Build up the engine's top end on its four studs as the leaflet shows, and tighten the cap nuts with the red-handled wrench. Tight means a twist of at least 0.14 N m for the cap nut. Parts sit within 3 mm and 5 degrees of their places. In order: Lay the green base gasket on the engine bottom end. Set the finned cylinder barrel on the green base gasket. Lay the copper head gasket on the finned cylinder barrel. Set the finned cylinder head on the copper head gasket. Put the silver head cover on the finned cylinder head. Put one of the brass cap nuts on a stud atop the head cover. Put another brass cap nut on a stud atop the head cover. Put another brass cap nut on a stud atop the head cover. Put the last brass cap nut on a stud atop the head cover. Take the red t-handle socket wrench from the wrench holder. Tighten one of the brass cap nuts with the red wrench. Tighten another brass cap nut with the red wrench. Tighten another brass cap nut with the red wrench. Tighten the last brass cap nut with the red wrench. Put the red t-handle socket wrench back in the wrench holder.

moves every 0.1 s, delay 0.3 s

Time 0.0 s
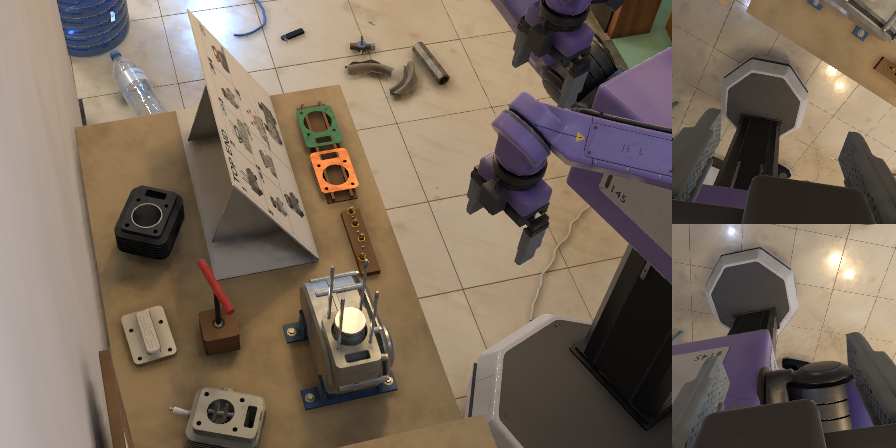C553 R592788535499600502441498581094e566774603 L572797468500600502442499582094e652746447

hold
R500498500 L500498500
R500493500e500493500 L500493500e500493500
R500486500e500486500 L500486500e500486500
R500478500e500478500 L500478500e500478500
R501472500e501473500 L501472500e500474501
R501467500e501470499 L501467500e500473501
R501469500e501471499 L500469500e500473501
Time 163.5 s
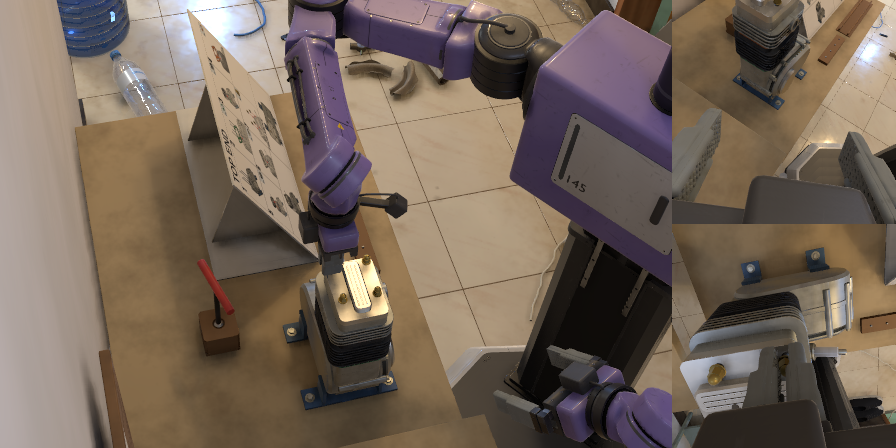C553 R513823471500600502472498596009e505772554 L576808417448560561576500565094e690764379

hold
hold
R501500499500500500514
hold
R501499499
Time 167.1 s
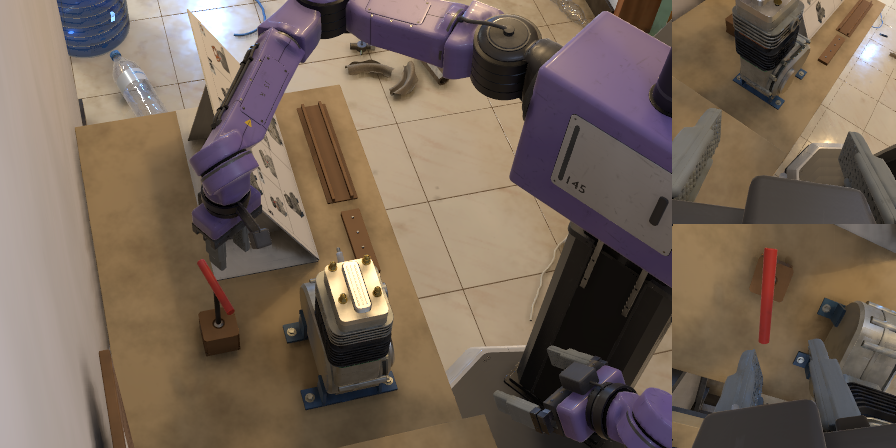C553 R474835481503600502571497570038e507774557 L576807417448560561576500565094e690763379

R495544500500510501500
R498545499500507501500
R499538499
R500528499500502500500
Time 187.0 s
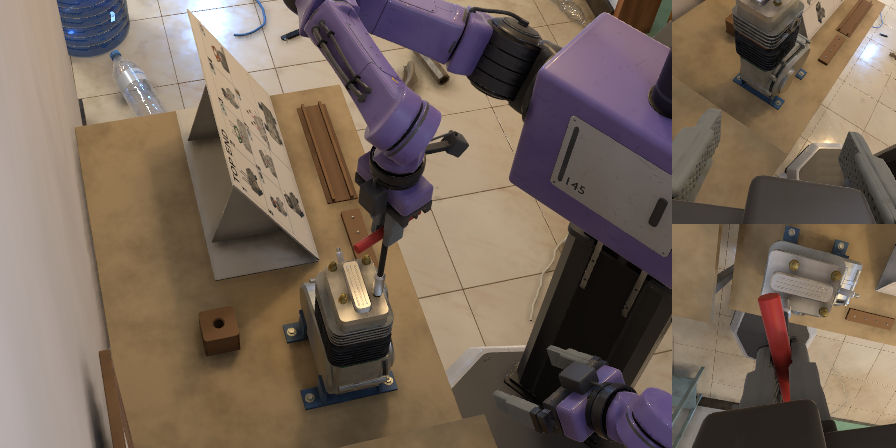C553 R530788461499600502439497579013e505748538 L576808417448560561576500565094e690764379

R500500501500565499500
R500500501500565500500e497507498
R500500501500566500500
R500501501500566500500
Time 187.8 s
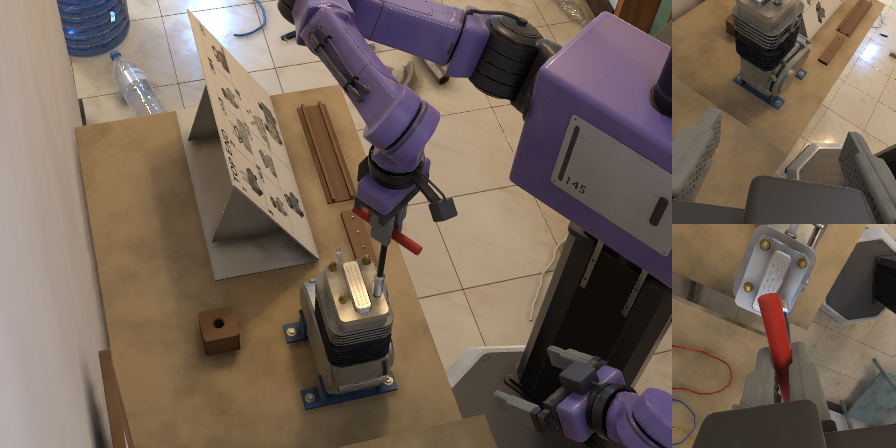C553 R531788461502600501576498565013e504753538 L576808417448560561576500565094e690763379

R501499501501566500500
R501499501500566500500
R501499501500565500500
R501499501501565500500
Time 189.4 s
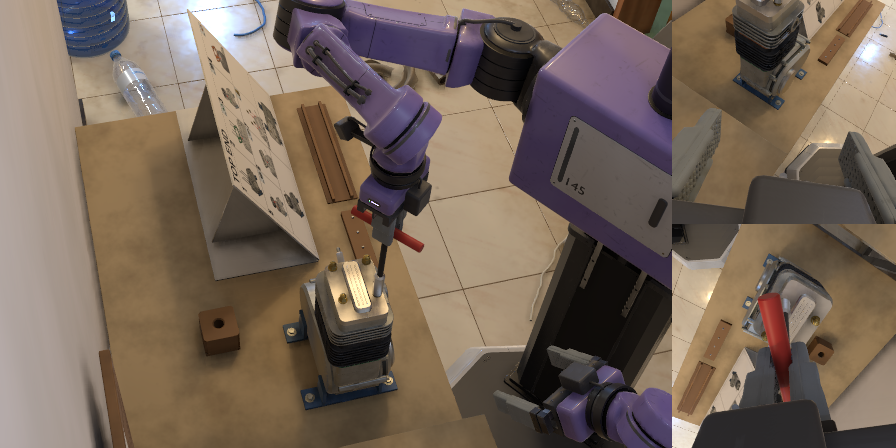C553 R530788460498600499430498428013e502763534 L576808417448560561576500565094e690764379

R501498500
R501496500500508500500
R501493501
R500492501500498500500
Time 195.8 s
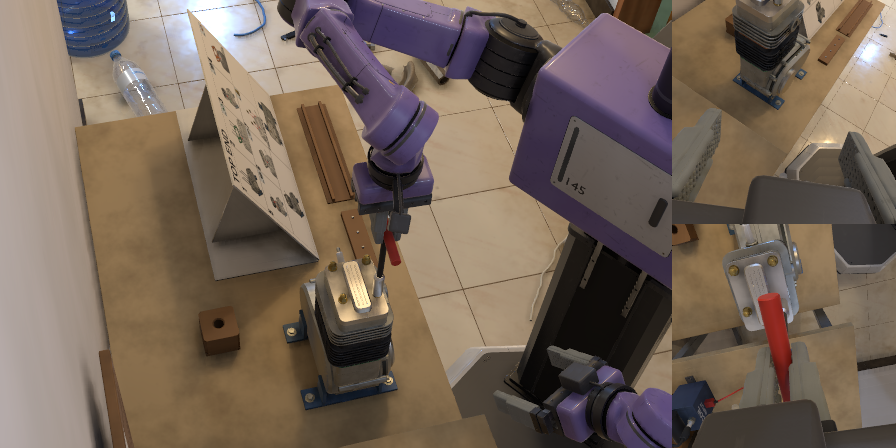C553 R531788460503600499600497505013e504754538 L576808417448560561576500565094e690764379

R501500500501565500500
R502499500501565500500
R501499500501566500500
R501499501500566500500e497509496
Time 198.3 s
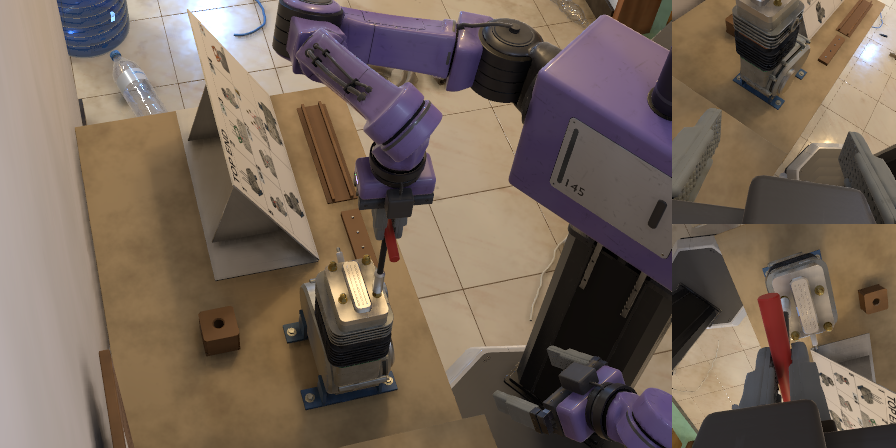C553 R529786460498600501401498484013e502763532 L576808417448560561576500565094e690764379

R501499502500439500500
R501499502500436500500
R500499501500436500500
R500499501500436500500
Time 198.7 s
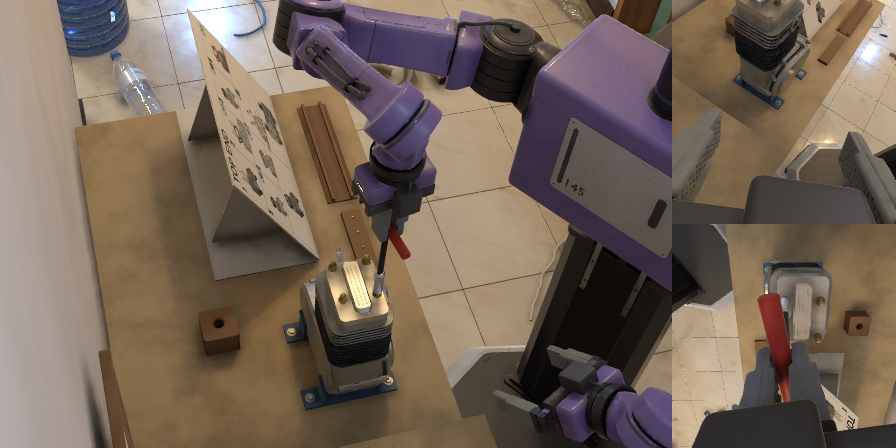C553 R529786460498600499420498440013e502761534 L576808417448560561576500565094e690764379

R499499500500436500500
R499499500500436500500
R499499500500435500500e501495503
R499499500500435500500
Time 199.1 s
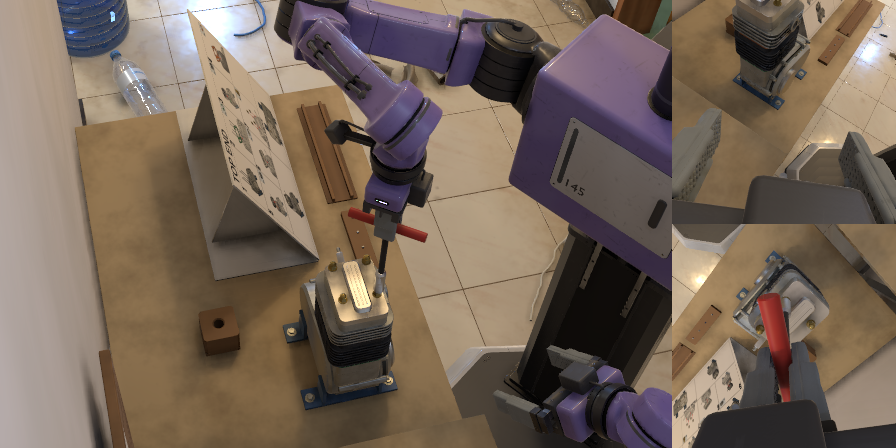C553 R530786460499600498482498402013e503757535 L576808417448560561576500565094e690764379

R499499500500435500500
R499500500500435500500
R499500500499435500500
R499500500500435500500
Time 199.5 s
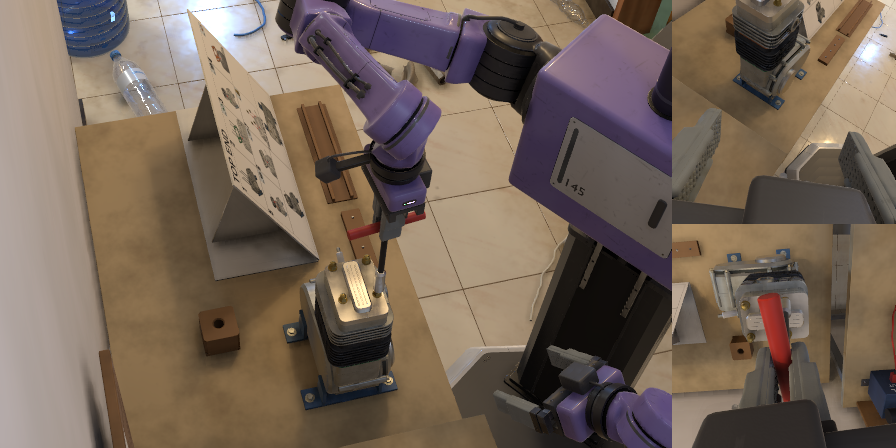C553 R530786460500600498554498416013e503755536 L576808417448560561576500565094e690764379

R500499499500436500500
R500499499500436500500e501496500
R500499499500435499500
R500499499500435500500
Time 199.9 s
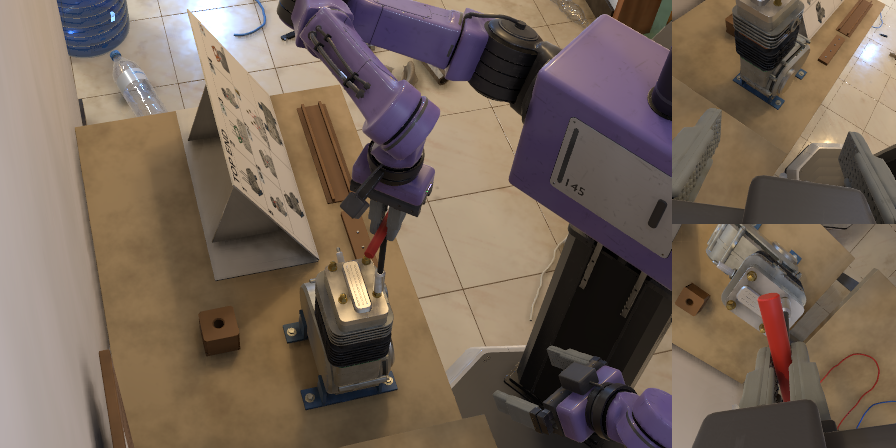C553 R531786460502600499597498476013e504753537 L576808417448560561576500565094e690764379

R500500499500435500500
R501500499500435500500
R501499498500435500500
R501499498500435500500
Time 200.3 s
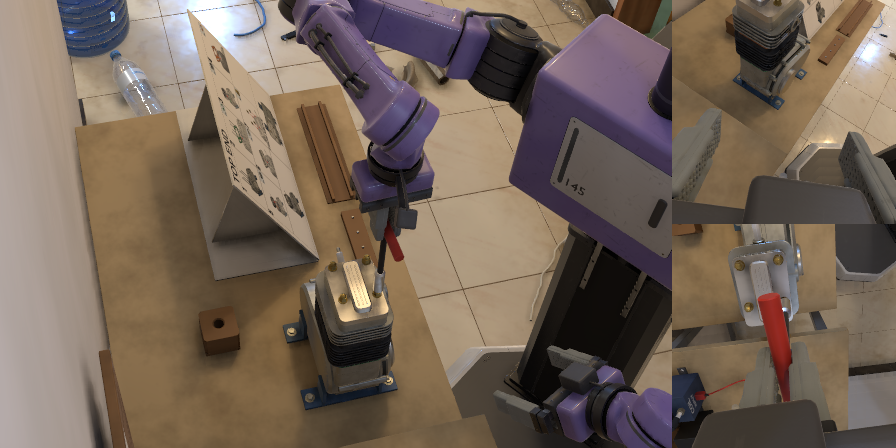C553 R531786460502600500587498549013e504751538 L576808417448560561576500565094e690764379

R501499499500436500500e501497499
R501500500500436500500
R501500500500436500500
R501499500500437500500
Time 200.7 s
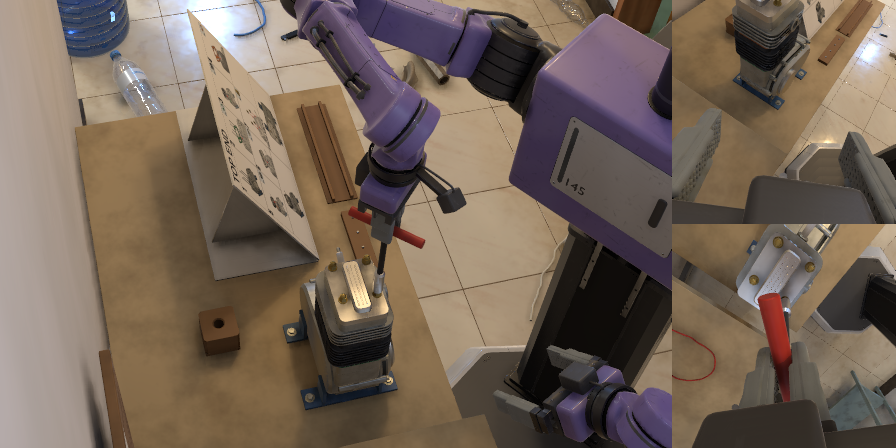C553 R531786460501600502529498596013e505749538 L576808417448560561576500565094e690764379

R502499500501445500500
R502499500501456500500
R501500500501473500500
R501501501500487500500
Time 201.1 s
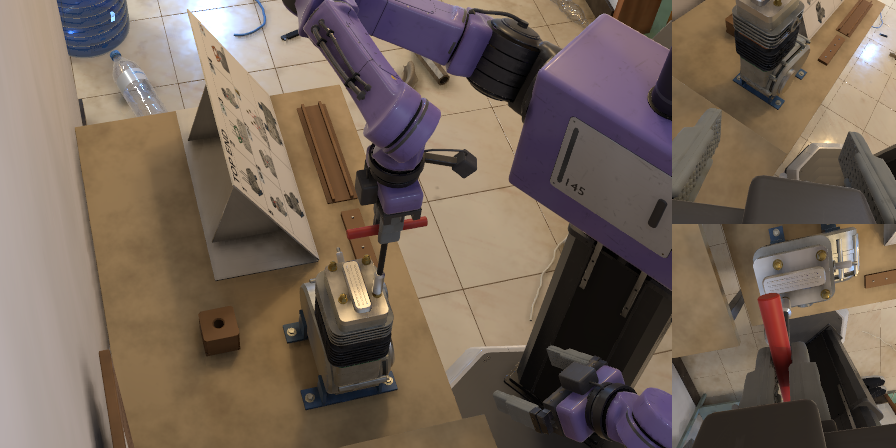C553 R530786461500600502457498590013e506748538 L576808417448560561576500565094e690764379

R500502501
R501503501500499500500
R501503501
R501504501
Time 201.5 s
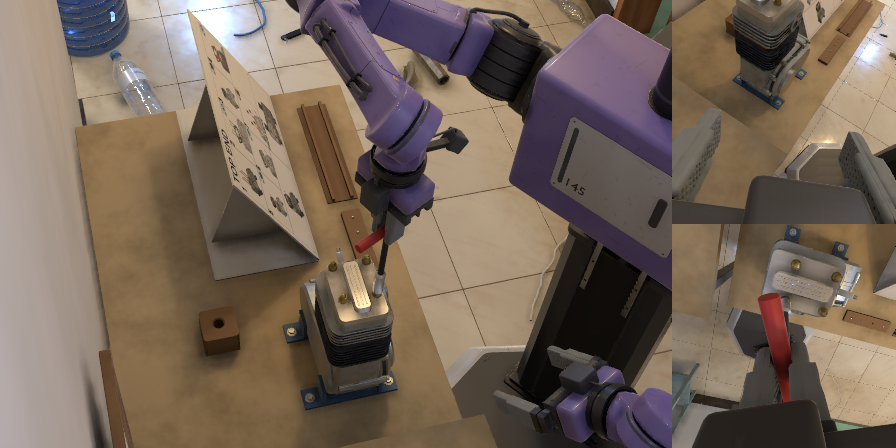C553 R530787461499600503431497572013e506747538 L576808417448560561576500565094e690764379

hold
hold
hold
hold
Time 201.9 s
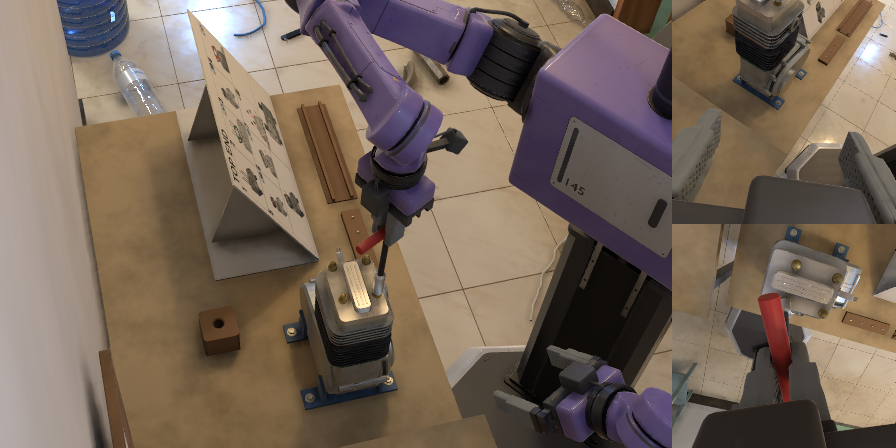C553 R531788461498600502431497572013e506748539 L576808417448560561576500565094e690764379

hold
R500499501500511499500
R500500501500523499500
R500500501500541500500e498506499
R500500501501553500500
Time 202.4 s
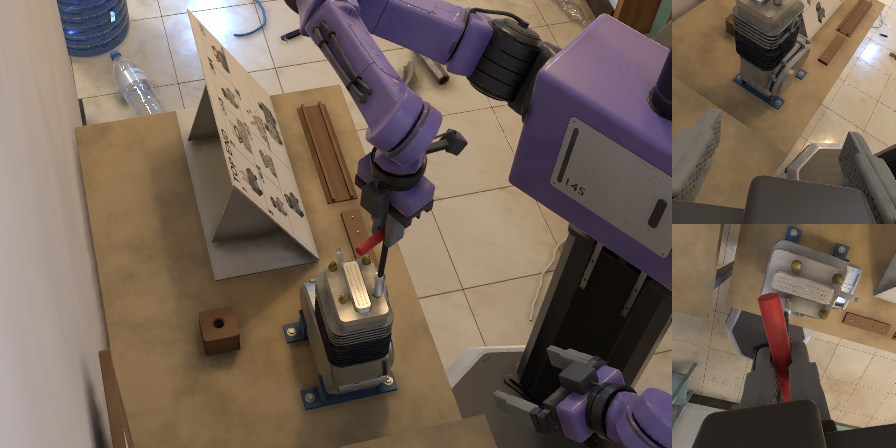C553 R530788461499600502431497572013e506748539 L576808417448560561576500565094e690764379

R500501501501561500500
R500501501501564499500
R500501501500565500500
R500500501500566500500
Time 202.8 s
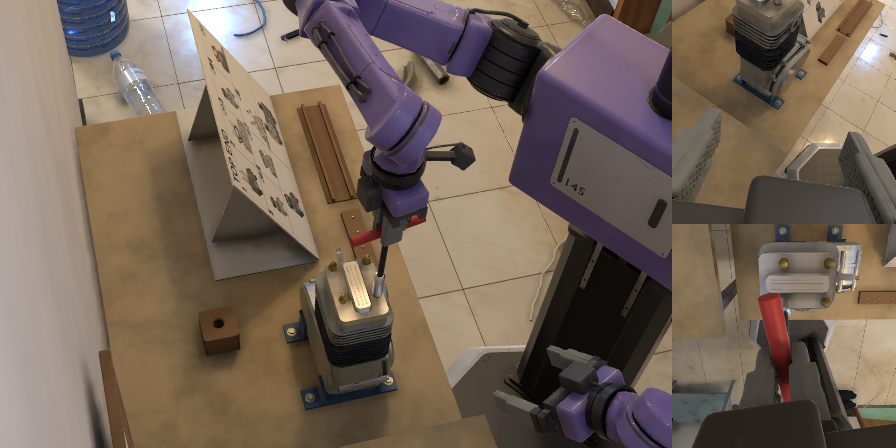C553 R531788461500600503472497596013e505750538 L576808417448560561576500565094e690764379

R500500501500566500500
R499500501500566500500e498507498
R499500501501565500500
R499500501501565501500
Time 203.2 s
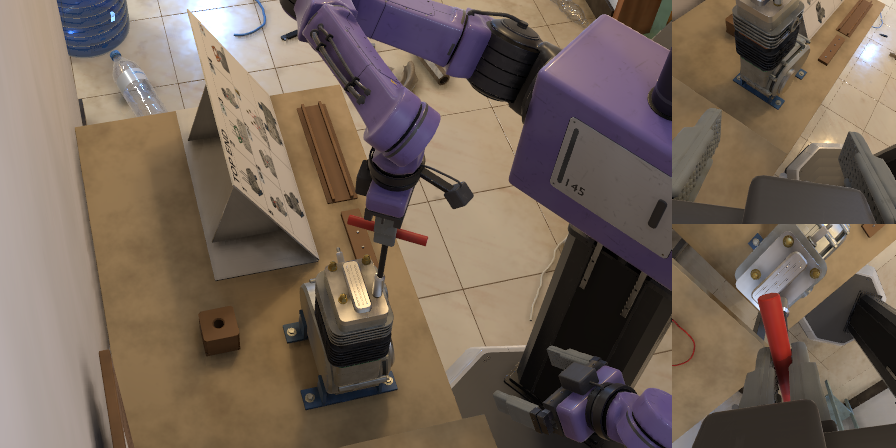C553 R531788461502600502546497589013e505751538 L576808417448560561576500565094e690764379

R500500501501565501500
R501501501501566501500
R501501501501566500500
R501501501501566500500e498508497
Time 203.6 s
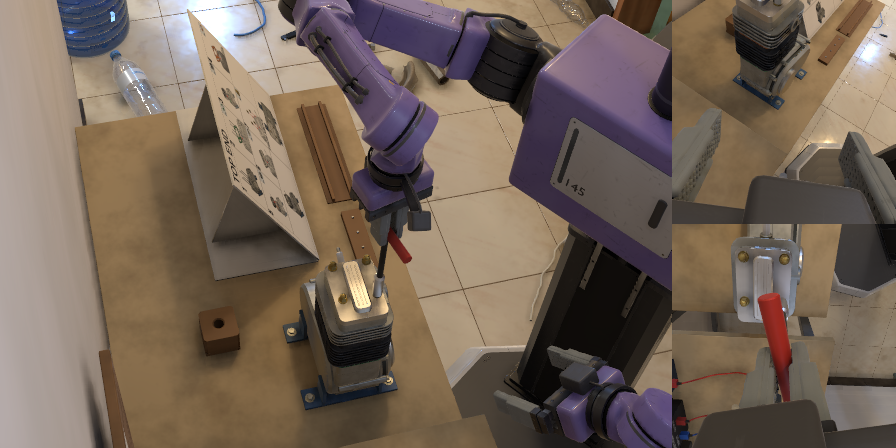C553 R531789460503600500594497533013e504753538 L576808417448560561576500565094e690764379

R500500501501565500500
R501500501501565500500
R501500501501565500500
R501500500501566500500
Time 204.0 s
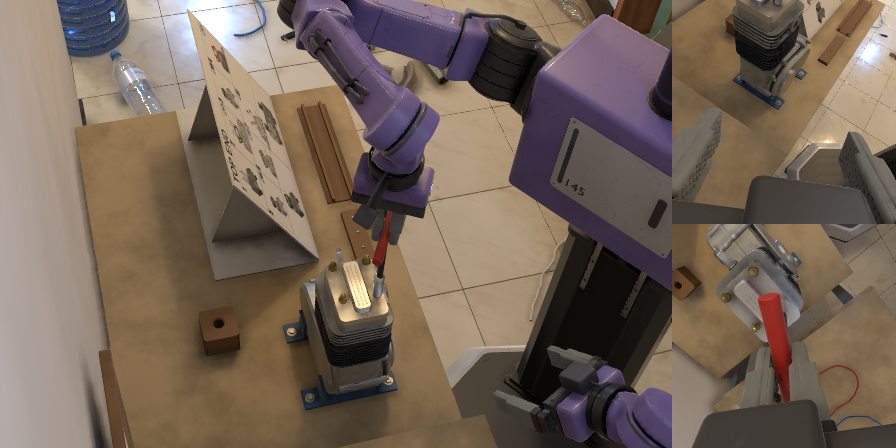C553 R531789459502600498591497458013e503756537 L576808417448560561576500565094e690765379

R501499500501566500500e497508496
R501499500501565500500
R500499500500565500500
R500499500500565500500
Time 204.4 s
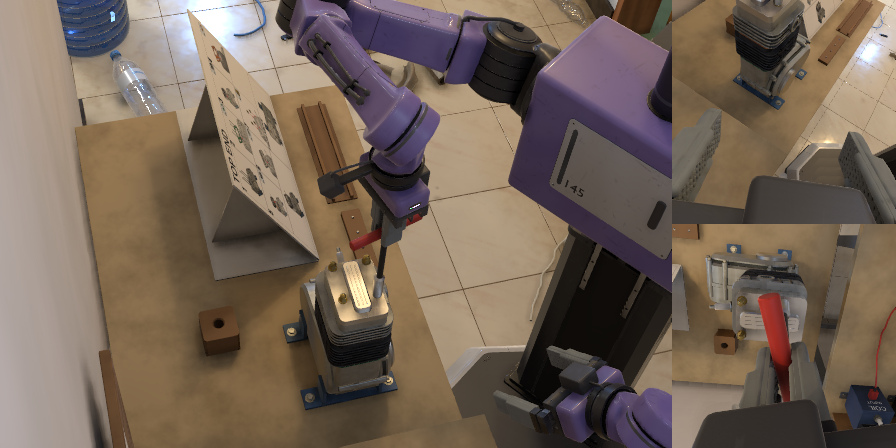C553 R530789459500600498545498411013e503757537 L576808417448560561576500565094e690765379

R500499501500565500500
R500499500501565500500
R500500500501565500500
R500500499501564501500e498510494
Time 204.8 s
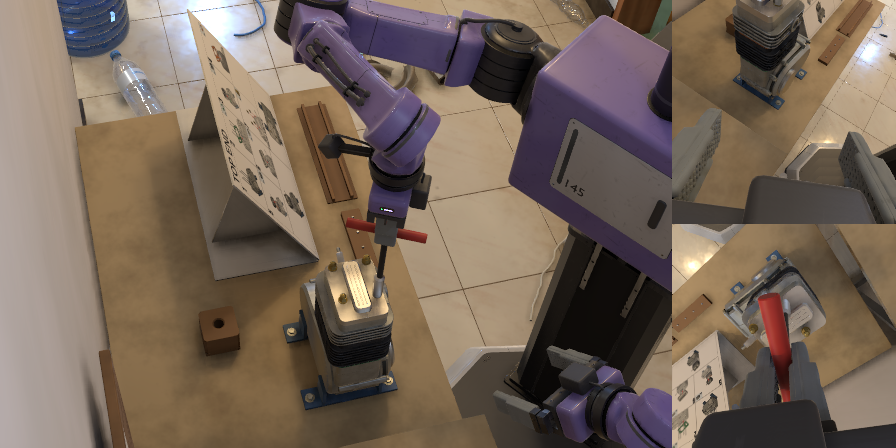C553 R530789460499600498462498408013e502760535 L576808417448560561576500565094e690764379

R501500500500556501500
R501500500500544501500
R501498500500524500500
R500496500500508499500
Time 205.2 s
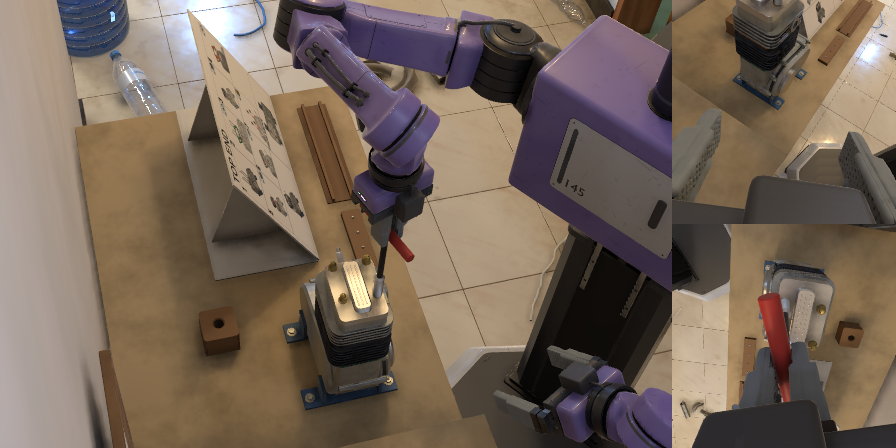C553 R529789460498600500409498459013e502763533 L576808417448560561576500565094e690765379

R500494501500499499500
R500493501
hold
R501496500
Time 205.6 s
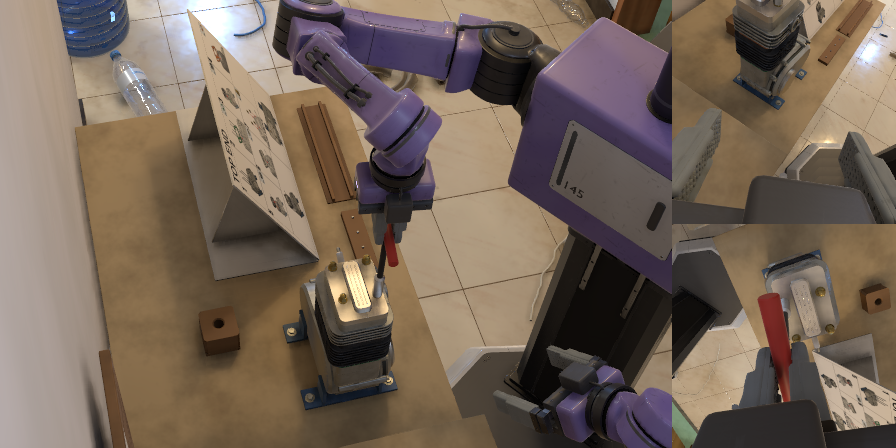C553 R529788460498600501401498486013e502763533 L576808417448560561576500565094e690765379

hold
R500499500
hold
hold
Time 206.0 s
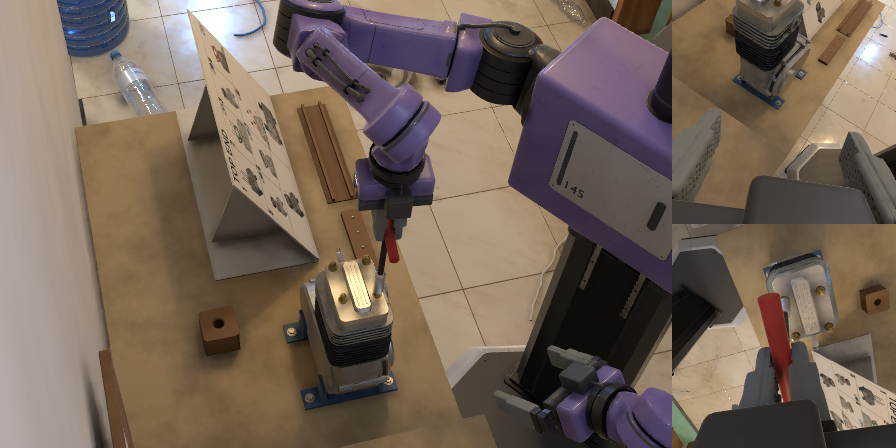C553 R530787461498600501401498484013e502763533 L576808417448560561576500565094e690765379

R500499500500489500500
R500499500500476500500
R501498500500460500500
R501499501500448500500
R501499502499440500500
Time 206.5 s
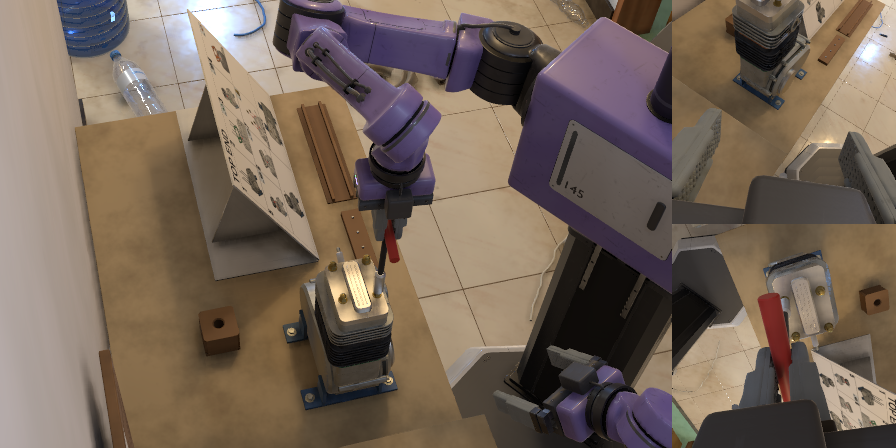C553 R529787460498600501402498478013e502762533 L576808417448560561576500565094e690765379

R500499502499436500500
R500499502499436500500
R500499501500435500500
R500499501500436501500
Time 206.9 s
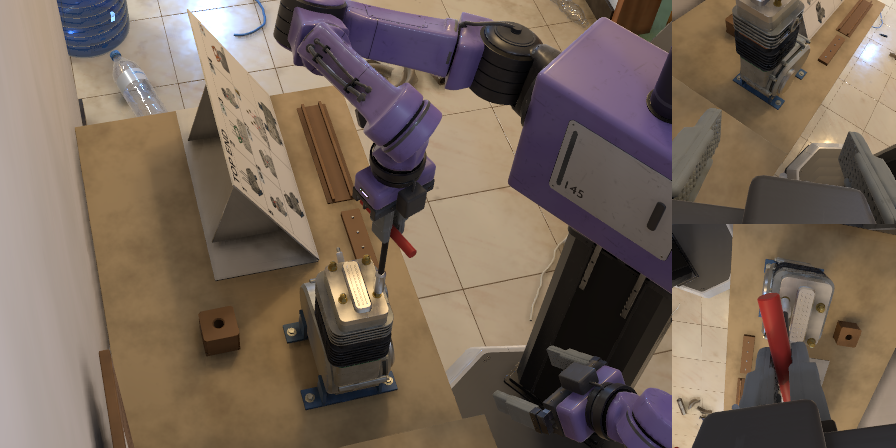C553 R530787460498600499432498427013e503759535 L576808417448560561576500565094e690765379

R500499501500435501500
R500499501500435500500e501496503
R499500500500435500500
R499500500500436500500
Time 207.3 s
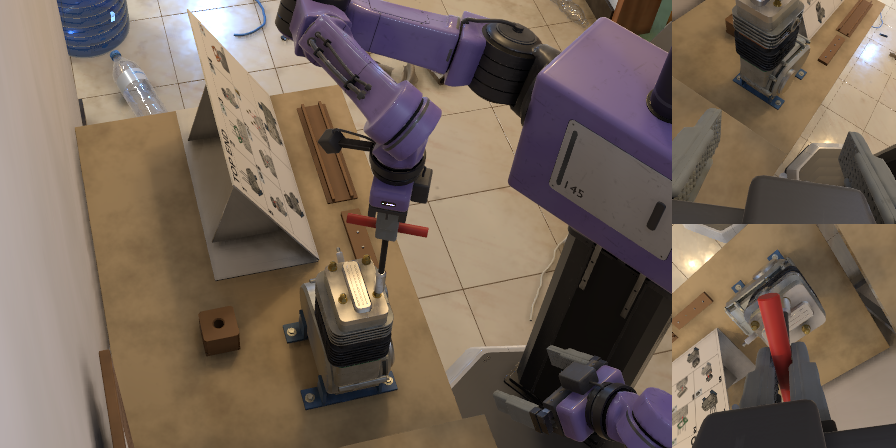C553 R530786460499600498501498400013e503756536 L576808417448560561576500565094e690765379

R499500500500436500500
R499499500500435500500
R500499500500435500500
R500499499500435499500
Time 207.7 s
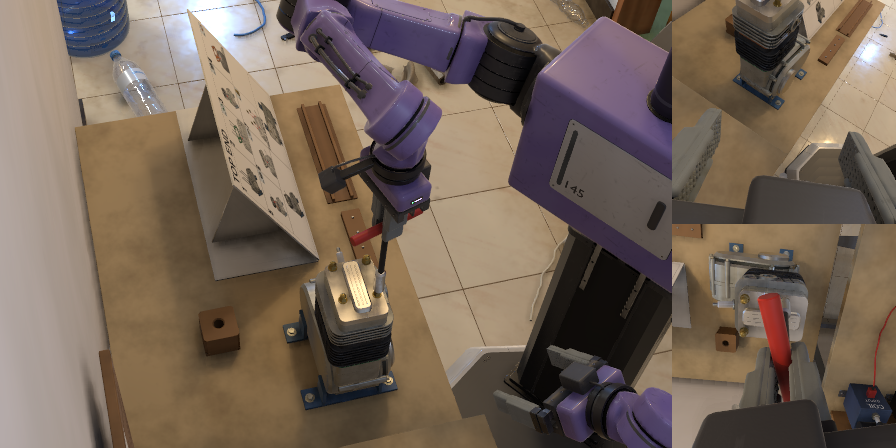C553 R531787460501600498569498428013e504755537 L576808417448560561576500565094e690765379

R500500499500435500500
R499500499500435500500e501497500
R499500499500435500500
R500499499500436500500
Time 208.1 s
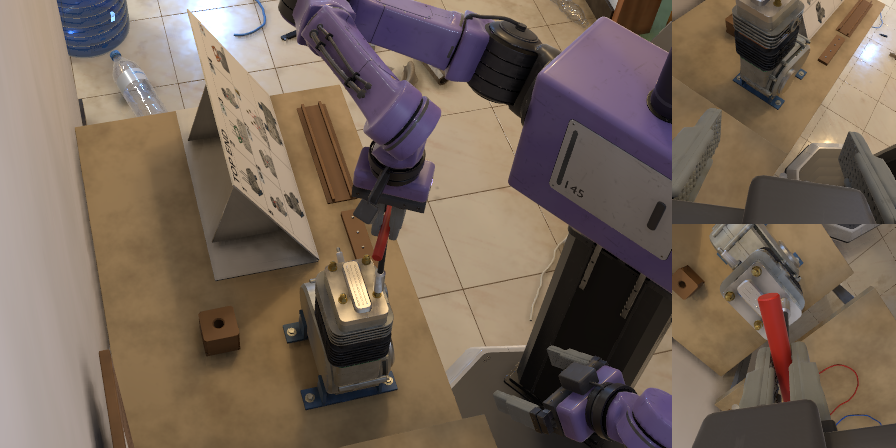C553 R531787460502600499600498495013e505752538 L576808417448560561576500565094e690765379

R500499499500436500500
R501498499500435500500
R501499499500435500500
R501499499500435500500
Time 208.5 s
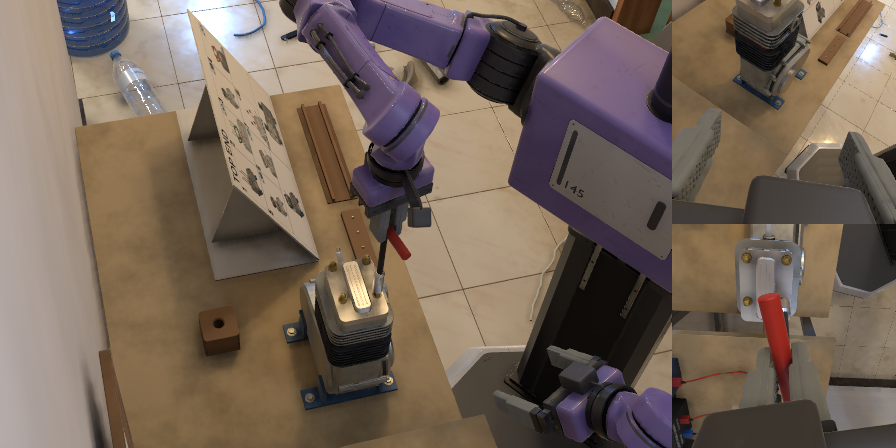C553 R531787461502600501576498565013e505751538 L576808417448560561576500565094e690765379

R501499499500435500500
R501499499501435500500e501497499
R501499499501437500500
R501499499501446500500
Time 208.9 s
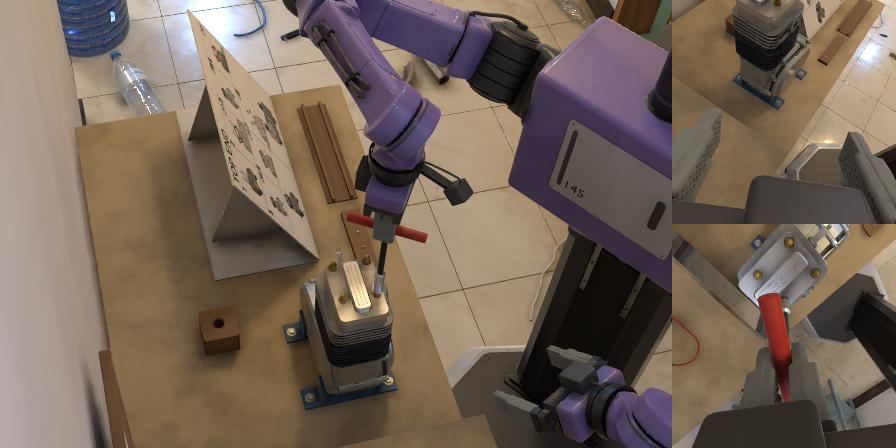C553 R531787461501600502511498599013e506749539 L576808417448560561576500565094e690765379

R500499500500457500500
R500500500500473500500
hold
R500502500
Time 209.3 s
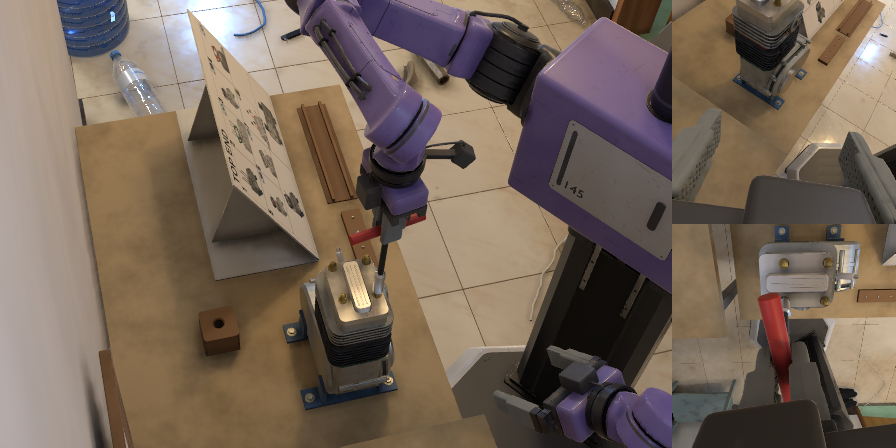C553 R530786461499600503444497583013e506748538 L576808417448560561576500565094e690765379

R500503500500499500500
R500505500
R500505500
hold
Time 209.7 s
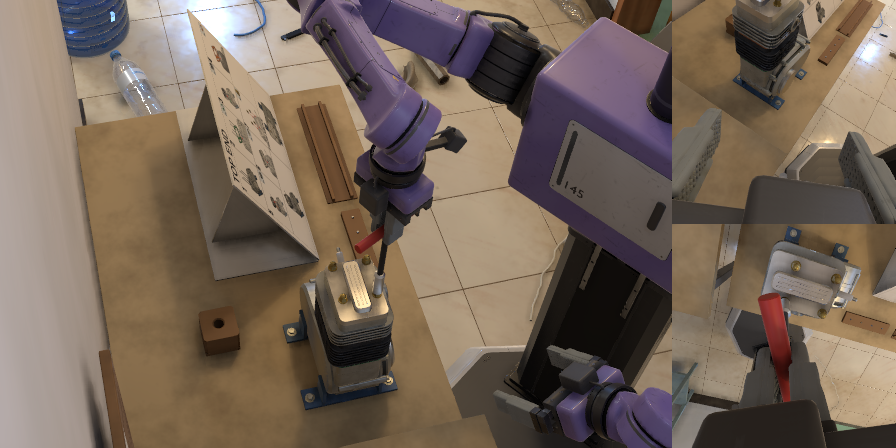C553 R530787461499600502431497572013e506748538 L576808417448560561576500565094e690765379

hold
hold
hold
R501500501500511500500
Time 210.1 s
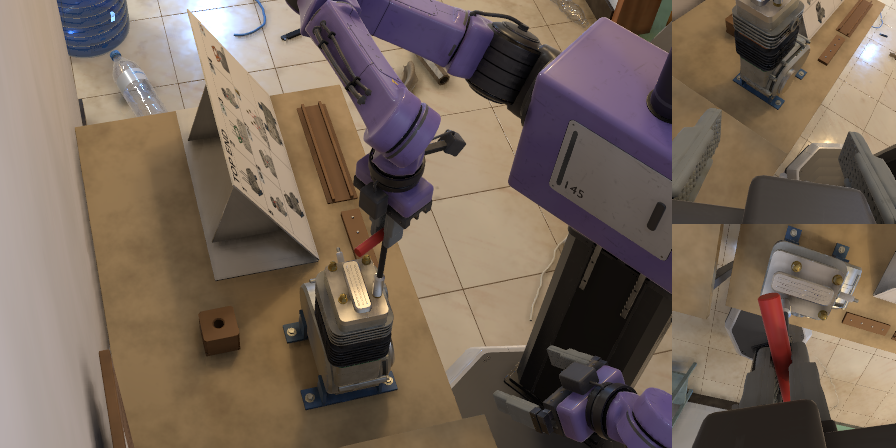C553 R530788461499600503431497572013e506748538 L576808417448560561576500565094e690765379

R501500501499524500500
R500500501499541500500
R500501501500553500500
R500501501500561500500e497507499
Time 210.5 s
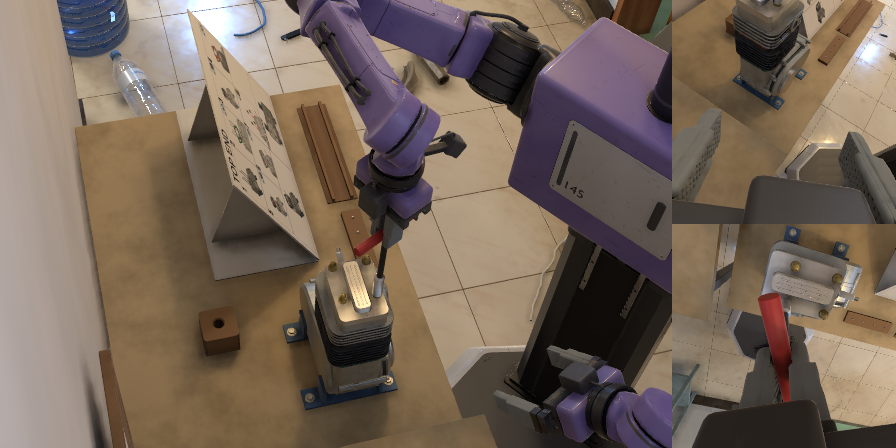C553 R530789461499600503439497579013e506749539 L576808417448560561576500565094e690765379

R500501501500564500500
R500500501500565499500
R500500501500565499500
R500500501500565499500
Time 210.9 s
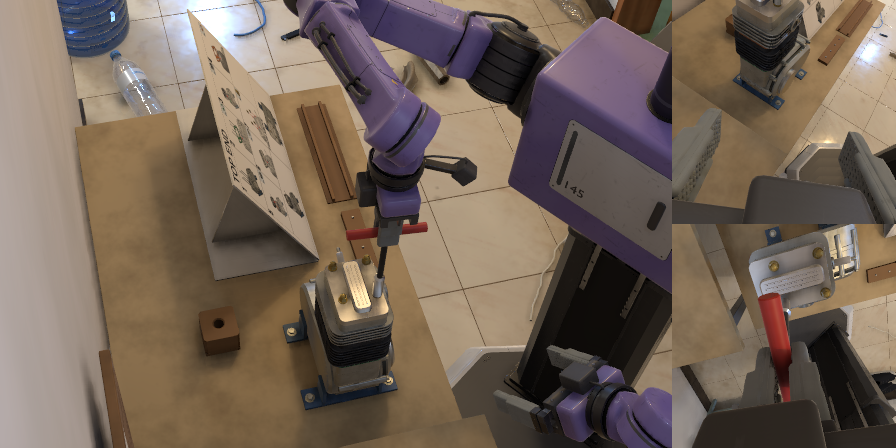C553 R531789461500600502500498600013e505750538 L576808417448560561576500565094e690765379

R501500501500565500500
R501499501500566500500
R501499501500566500500e498507498
R501499501500566500500
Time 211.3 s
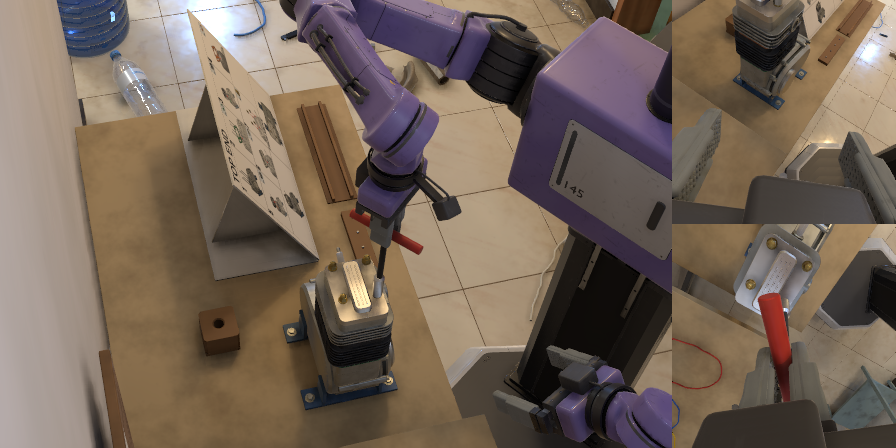C553 R531789461502600501569498573013e505752538 L576808417448560561576500565094e690765379

R501499501500565499500
R501499501500565500500
R501499501501565500500
R501499500501565500500
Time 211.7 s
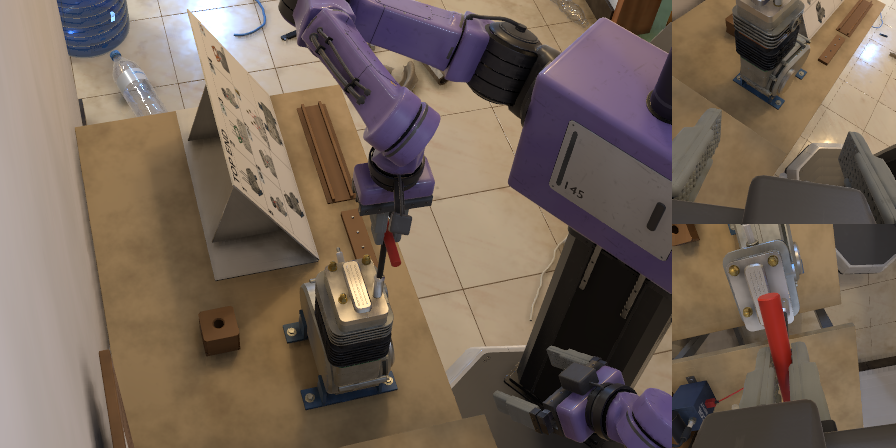C553 R531789460502600499600498505013e504754538 L576808417448560561576500565094e690765379

R501499500501566500500
R500499501500566500500e497508496
R501499501500566500500
R501499501500565500500
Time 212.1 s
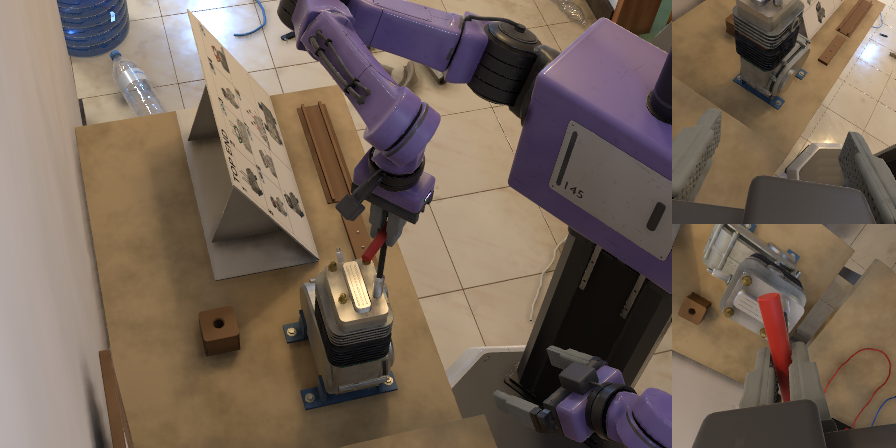C553 R531789459501600498575498434013e504755537 L576808417448560561576500565094e690765379

R501500500500565499500
R501500500501565499500
R501500500501565499500
R501500500501566500500
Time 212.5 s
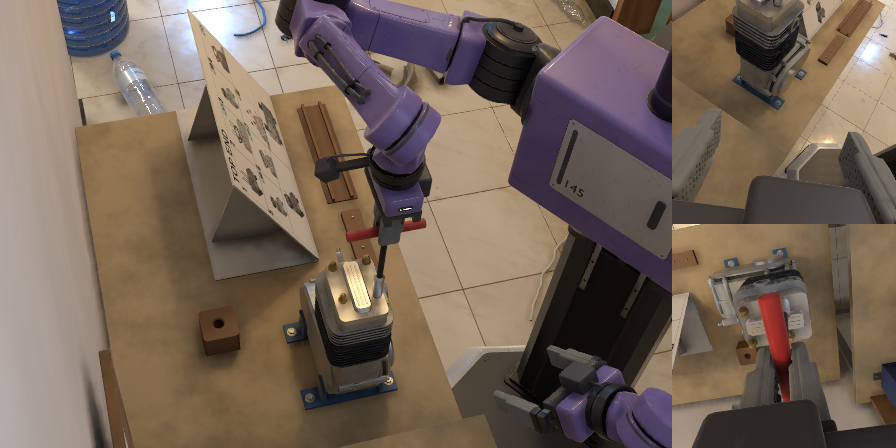C553 R530789459499600497509498400013e503758536 L576808417448560561576500565094e690765379

R501500500500566500500
R501500500500566500500e498511496
R500500500500564500500
R500500500500555500500
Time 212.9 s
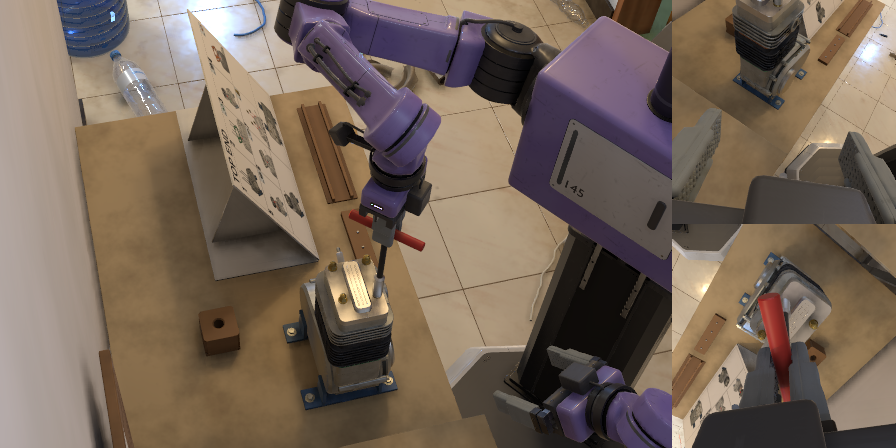C553 R530789460498600499437498422013e502760535 L576808417448560561576500565094e690765379

R500500500500543500500
R500498500
R500496501500508500500
R500493501
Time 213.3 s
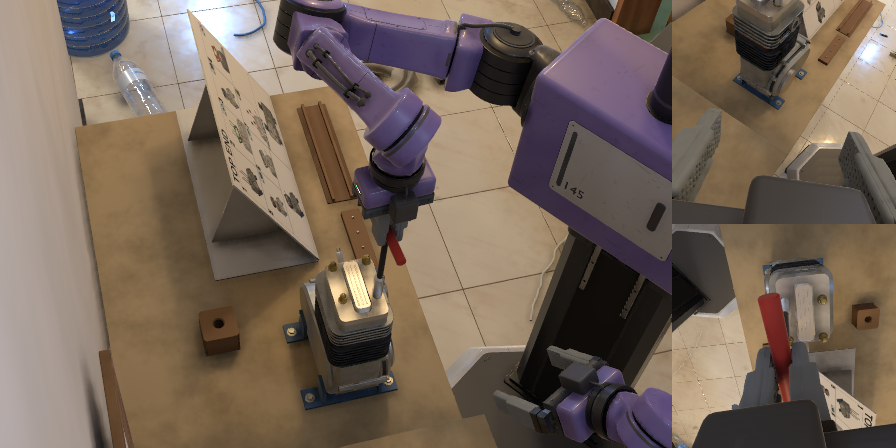C553 R530789460498600500403498478013e502763534 L576808417448560561576500565094e690765379

R500492501
hold
hold
hold
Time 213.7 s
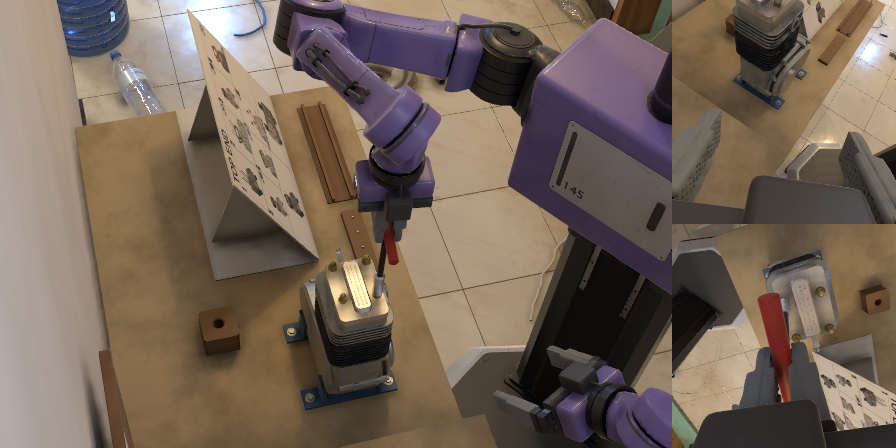C553 R529787461498600501401498485013e502762534 L576808417448560561576500565094e690765379

hold
R501499500500489500500
R501499500500476500500
R501499501500459500500
R501499501500447500500
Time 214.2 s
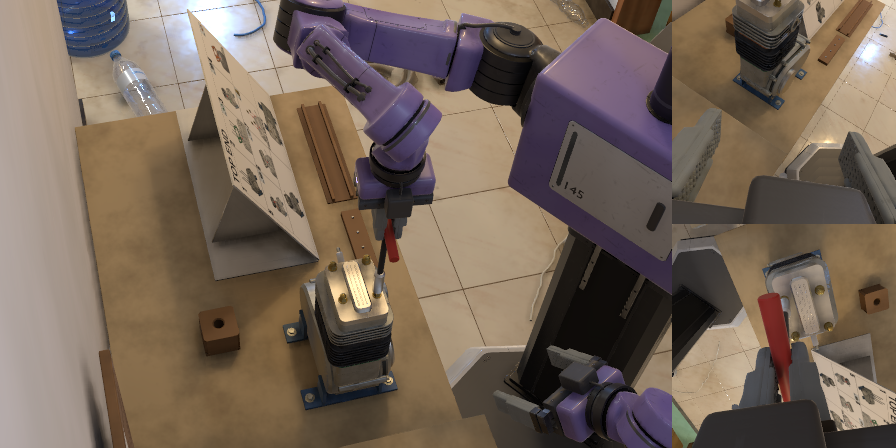C553 R529787461498600501401498484013e502762533 L576808417448560561576500565094e690765379

R501499501500439500500
R501499501500437500500
R500499501500436500500
R499499501500436500500
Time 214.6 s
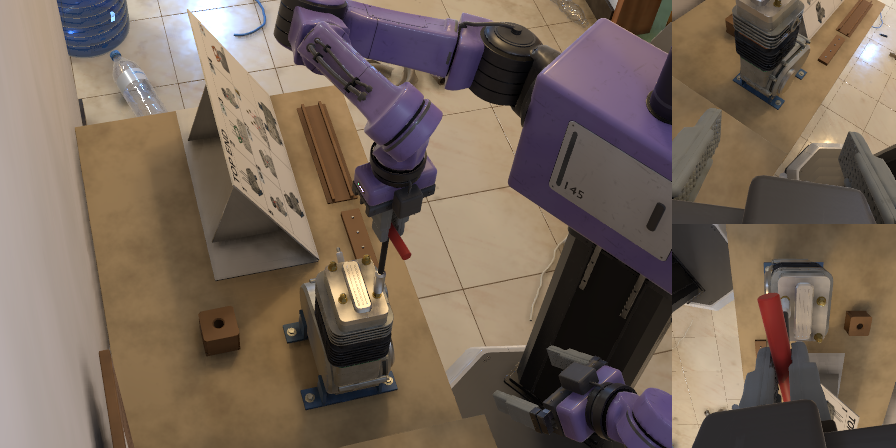C553 R530787460498600500420498440013e503759535 L576808417448560561576500565094e690765379

R499500501499435500500e501496504
R499500501500435500500
R499500501500435500500
R499499501500436500500
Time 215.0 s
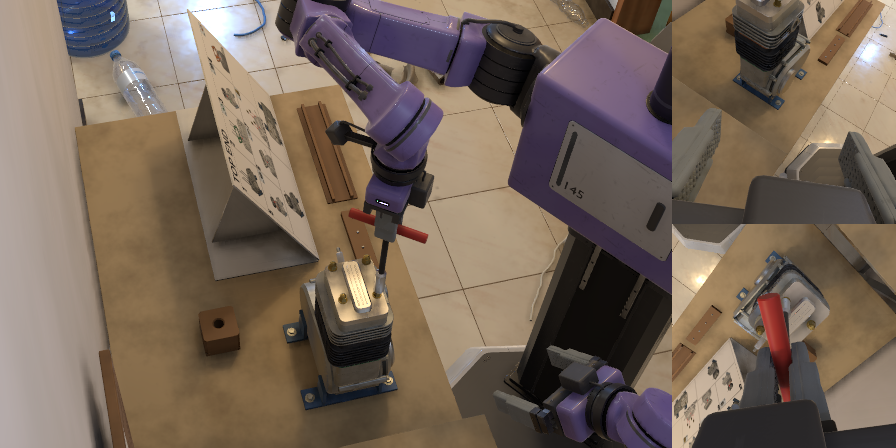C553 R530787460499600498482498402013e503757536 L576808417448560561576500565094e690765379

R499499500500436500500
R500499500500435500500
R499499500500435500500
R499499500500435500500
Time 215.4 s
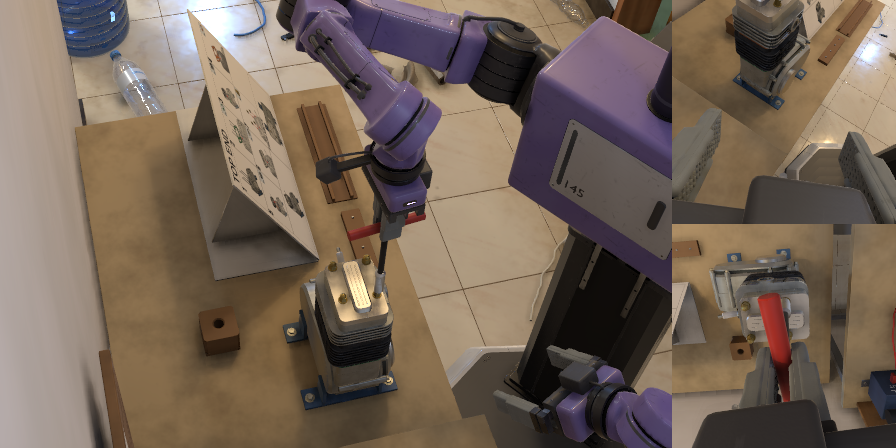C553 R530787460501600498554498416013e504755537 L576808417448560561576500565094e690765379

R499499500500435500500e501498501
R500500499500435499500
R500500498500435499500
R500500498500436500500
